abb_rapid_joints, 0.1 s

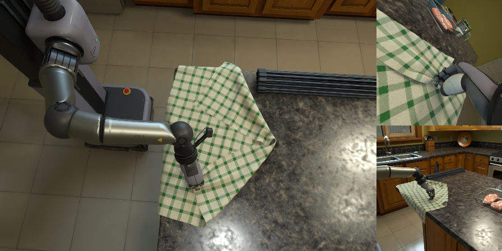R joints 144 54 21 81 -97 -68 88, 537 -467 929, 4 -1 -100, 36 -93 3, 0, tips 12 43 99, 18 50 105, 4 49 104, -10 43 102. Torso joints 658. Camera 519 -581 1767, -2 32 -95, 100 7 0
MoveAbsJ [144.4,53.5,20.6,81.3,-97.2,-67.7,87.5], vmax, fine, tool0;
g_MoveTo 0.0;
Set_thumb [12.5,42.9,99.2];
Set_index [18.0,49.7,105.4];
Set_middle [3.7,48.7,104.5];
Set_ring [-10.2,43.3,102.1];
Set_torso [658.3];

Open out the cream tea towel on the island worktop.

MoveAbsJ [144.2,51.8,21.9,77.0,-94.4,-68.8,83.6], vmax, fine, tool0;
Set_thumb [17.6,66.6,82.9];
Set_index [15.9,26.4,93.8];
Set_middle [3.8,36.7,99.4];
